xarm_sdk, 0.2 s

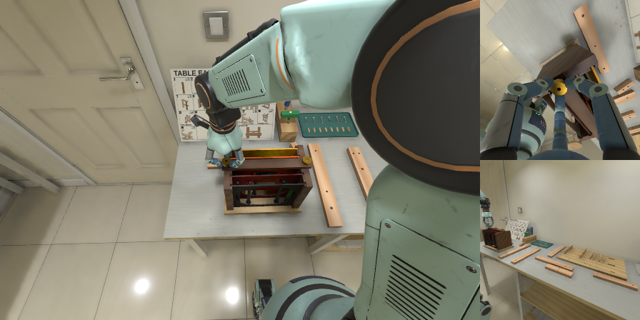R 367 268 235, 0 0 -100, 51 -86 0, 21, tips 0 -20 147, 15 8 147, -16 9 147. Base. Camera 40 213 742, 54 3 -84, 5 -100 0
arm.set_servo_cartesian([366.8, 267.6, 234.9, -179.8, -0.1, 30.9])
arm.set_gripper_position(126)
arm.move_thumb(0.0, -19.9, 146.6)
arm.move_index(15.2, 8.3, 146.6)
arm.move_middle(-15.9, 9.0, 146.8)
base.move(0.0, 0.0, 0.0)

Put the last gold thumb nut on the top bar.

arm.set_servo_cartesian([367.8, 267.7, 234.9, -179.8, -0.1, 23.4])
arm.set_gripper_position(39)
arm.move_thumb(0.0, -13.7, 144.3)
arm.move_index(7.6, 4.2, 142.7)
arm.move_middle(-7.5, 4.6, 143.0)
base.move(0.0, -0.1, 0.0)
